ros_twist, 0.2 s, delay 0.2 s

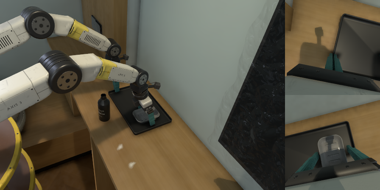R 838 -4 22, 26 0 -97, 0 -100 0, 110. L 785 239 19, 10 0 -100, 0 -100 0, 4. Camera 379 -696 849, 40 65 -65, 88 -47 7

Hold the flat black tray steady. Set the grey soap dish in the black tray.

right_twist: {linear: {x: -0.003, y: 0.001, z: 0.013}, angular: {x: 0.00, y: 0.00, z: 0.00}}
right_gripper: {position: 0.110}
left_twist: {linear: {x: 0.000, y: 0.000, z: 0.000}, angular: {x: 0.00, y: 0.00, z: 0.00}}
left_gripper: {position: 0.000}
